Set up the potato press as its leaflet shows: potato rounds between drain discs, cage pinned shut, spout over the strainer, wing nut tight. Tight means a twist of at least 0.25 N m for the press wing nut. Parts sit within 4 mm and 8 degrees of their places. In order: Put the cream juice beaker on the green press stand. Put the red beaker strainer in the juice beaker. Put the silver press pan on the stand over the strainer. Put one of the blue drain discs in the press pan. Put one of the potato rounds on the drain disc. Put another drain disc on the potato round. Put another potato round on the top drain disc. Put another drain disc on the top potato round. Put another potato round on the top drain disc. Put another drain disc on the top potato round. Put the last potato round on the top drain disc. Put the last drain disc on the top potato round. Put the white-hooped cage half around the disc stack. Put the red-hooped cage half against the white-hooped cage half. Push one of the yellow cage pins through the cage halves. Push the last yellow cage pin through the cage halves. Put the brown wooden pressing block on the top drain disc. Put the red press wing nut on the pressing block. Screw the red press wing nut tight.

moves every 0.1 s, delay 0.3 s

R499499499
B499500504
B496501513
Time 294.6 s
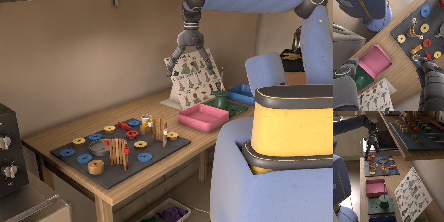C522 R521589590500600500401500490153t500408677i515590678m485590678e631517570

B492503526
B488504540
B485504552
B482505562
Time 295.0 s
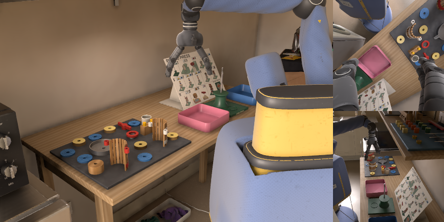C522 R519589587500600499401500488153t500408677i515590678m485590678e629517570

B479505570
B477506575
B477506578
B477506578
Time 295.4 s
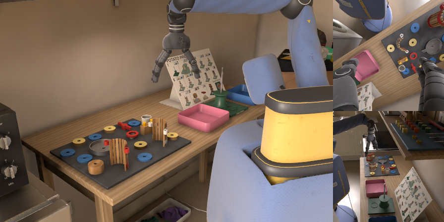C522 R503589568500600500404500472153t500408677i515590678m485590678e617517568

B477506578
B479506572
B481505565
B483505555
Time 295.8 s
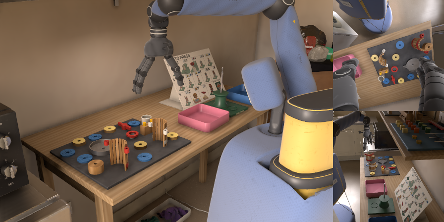C522 R487589537500600500413500451153t500408677i515590678m485590678e598517562

B487504543
B491503531
B495501517
hold
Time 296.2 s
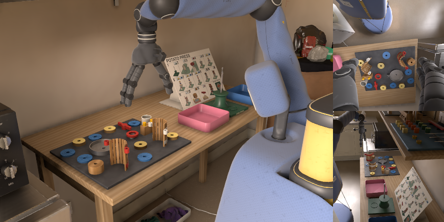C522 R480589510500600500423500437153t500408677i515590678m485590678e584517554

hold
hold
hold
hold
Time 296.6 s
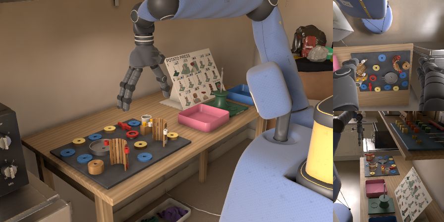C522 R479589503500600500425500433153t500408677i515590678m485590678e579517551

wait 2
R500500499e498499504
Re497497507
Re496496509
Re495496510
Re495495511
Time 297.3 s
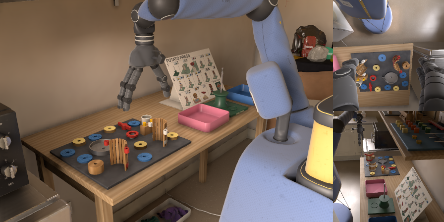C522 R479589504500600500425500434153t500408677i515590678m485590678e580517552

Re494494512
Re493493513
Re493493514
R500500498e493492515
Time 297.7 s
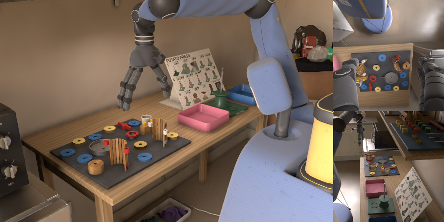C522 R479589504500600500425500434153t500408677i515590678m485590678e578515555

Re492491516
Re492490516
Re491490516
Re491490516
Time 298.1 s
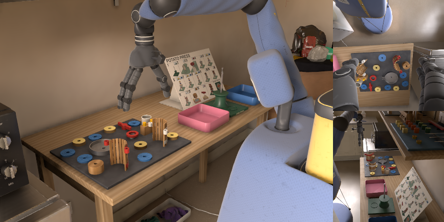C522 R479589504500600500425500434153t500408677i515590678m485590678e575512560

Re490490516
Re490490516
Re490490515
Re490490514
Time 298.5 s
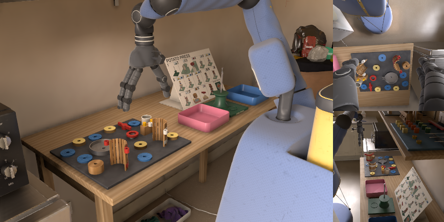C522 R479589503500600500425500434153t500408677i515590678m485590678e572507566

Re490489513
Re490489513
Re490489512
Re490490512
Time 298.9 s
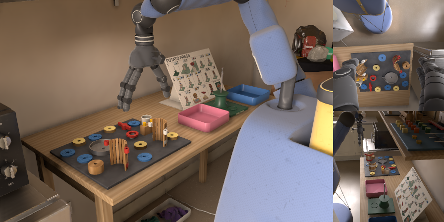C522 R479589504500600500425500434153t500408677i515590678m485590678e568502572

Re490490511
Re490490511
Re490489510
Re490489510
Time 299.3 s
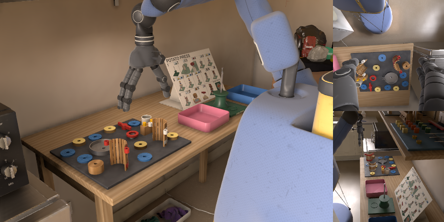C522 R479589503500600500425500434153t500408677i515590678m485590678e564497576

Re490490510
Re490490509
Re491490508
Re491490508
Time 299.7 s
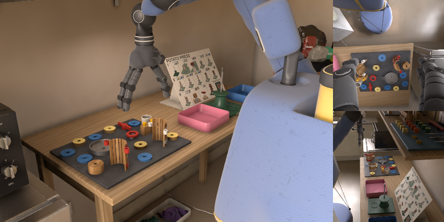C522 R479589503500600500425500433153t500408677i515590678m485590678e560493580

Re491490508
Re491490508
Re491490507
R500498498e491490506
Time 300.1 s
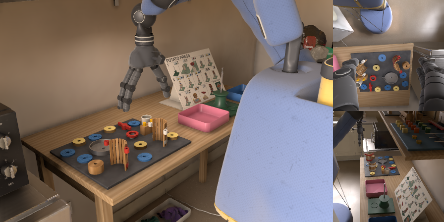C522 R479589504500600500425500434153t500408677i515590678m485590678e556488583

Re492493505
Re494494505
R500499499e495496504
Re496496503
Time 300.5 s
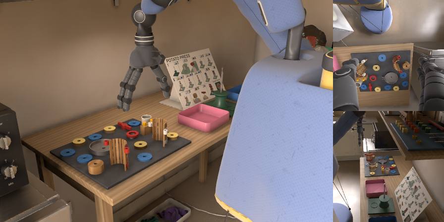C522 R479589504500600500425500434153t500408677i515590678m485590678e552483585

hold
Re497498502
hold
hold
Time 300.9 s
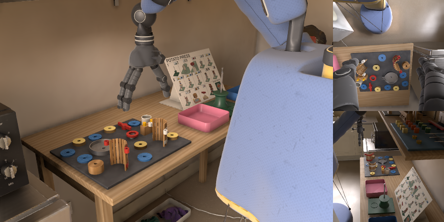C522 R479589504500600500425500434153t500408677i515590678m485590678e550481586

hold
hold
hold
R500502506t500501500i500499500m500499500
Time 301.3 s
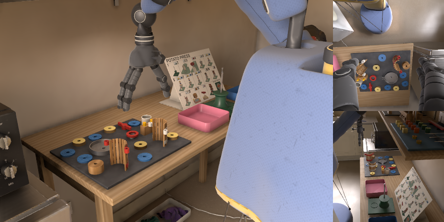C522 R479589504500600500425500434153t500408677i515590678m485590678e549480586

R499506516500501500500t500510500i500490500m500490500
R498511526500502500500t500512500i500488500m500488500
R498514534500503500500t500511500i500489500m500489500
R498517541500503500500t500508499i500490499m500490499e511510525
R497518545501503500500t500507500i500489500m500489500
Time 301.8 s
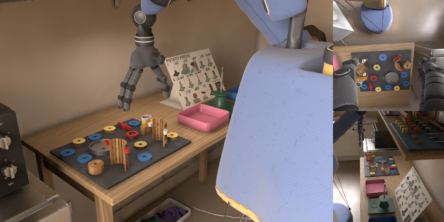C522 R479590507500600500425500434153t500411677i515587679m485587679e550481589

R497518545501503500500t500506500i500489500m500489500
R496520545501503500500t500506500i500489500m500489500
R496520545501503500500t500507500i500489500m500489500
R496520545501503501500t500507500i500489500m500489500e513514522
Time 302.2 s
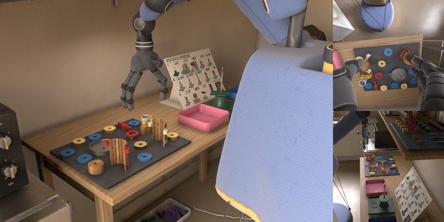C522 R478597523501600499422500437126t500424677i515572678m485572678e554486599

R496521545501503501500t500508500i500489500m500489500e513514521
R497520546501503500500t500509500i500488500m500488500e513515520
R498519546501503500500t500509500i500490500m500490500e512516520
R498519547501503500500t500509500i500495500m500495500e513515520
